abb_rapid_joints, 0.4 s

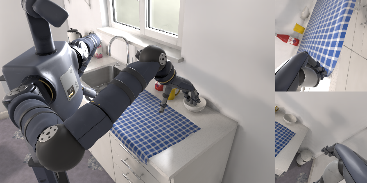R joints 104 47 -80 102 -90 73 -157, 551 -142 1371, 0 0 -100, 82 57 0, 96, tips 15 -12 123, 21 106 124, 4 106 125, -13 107 122, -28 104 102. L joints 8 86 -128 118 -61 -81 138, 23 461 939, -3 29 -96, -100 -9 0, 0, tips 12 -47 122, 23 -50 126, 3 -46 124, -12 -47 122, -27 -49 109. Torso joints 908. Camera 498 -744 1789, -11 85 -52, 99 11 -3
T_ROB_R: MoveAbsJ [104.2,47.1,-80.4,102.0,-90.1,72.9,-157.1], vmax, fine, tool0;
T_ROB_R: g_MoveTo 96.0;
T_ROB_R: Set_thumb [15.0,-11.9,123.1];
T_ROB_R: Set_index [21.1,105.6,124.2];
T_ROB_R: Set_middle [4.0,106.2,125.3];
T_ROB_R: Set_ring [-12.5,106.7,121.6];
T_ROB_R: Set_little [-28.2,104.3,102.2];
T_ROB_L: MoveAbsJ [8.5,85.6,-128.1,117.7,-61.3,-81.1,137.6], vmax, fine, tool0;
T_ROB_L: g_MoveTo 0.0;
T_ROB_L: Set_thumb [11.6,-46.9,122.1];
T_ROB_L: Set_index [22.6,-50.3,125.7];
T_ROB_L: Set_middle [2.5,-46.3,124.3];
T_ROB_L: Set_ring [-12.2,-47.2,121.9];
T_ROB_L: Set_little [-27.4,-48.9,109.3];
Set_torso [907.9];

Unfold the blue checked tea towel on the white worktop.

T_ROB_L: MoveAbsJ [8.5,85.5,-128.1,117.6,-61.1,-81.0,137.6], vmax, fine, tool0;
T_ROB_L: Set_thumb [19.3,-73.8,107.1];
T_ROB_L: Set_index [18.3,-29.0,115.5];
T_ROB_L: Set_middle [4.7,-39.1,120.4];
T_ROB_L: Set_little [-27.2,-49.1,109.2];
